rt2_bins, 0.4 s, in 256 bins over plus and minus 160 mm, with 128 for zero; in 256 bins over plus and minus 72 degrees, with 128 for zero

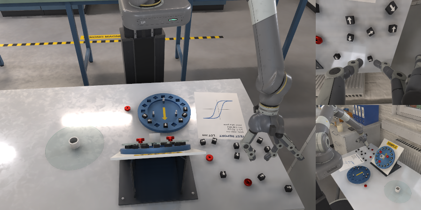R 694 293 820, 30 -3 -95, 21 98 3, 29, tips 0 -27 176, 30 125 157, 0 25 178, -30 124 157. Base. Camera 1176 -184 1600, -71 15 -69, 20 98 1

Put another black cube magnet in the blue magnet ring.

0 178 162 129 126 121 127 206 128 128 128 128 128 128 128 128 128 128 128 128 128 128 128
